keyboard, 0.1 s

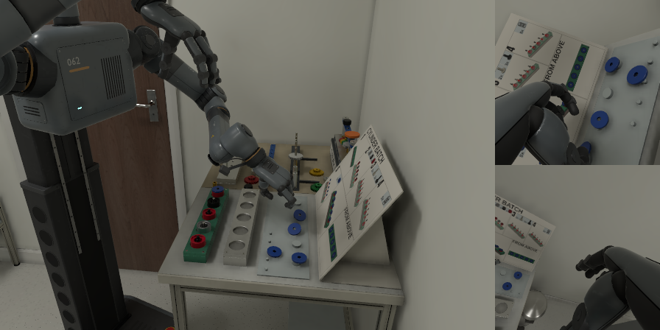R -118 156 733, 0 100 0, 89 0 -45, 96, tips 17 -13 122, 29 106 123, 6 107 125, -18 107 121. L 93 557 918, 24 94 23, -79 5 61, 29, tips 17 -15 108, 27 -78 109, 6 -44 74, -13 -40 66. Base. Camera 645, 0 43 90, 100 0 0

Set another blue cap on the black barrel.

L> d9 f10 s7 i1 q2 l1
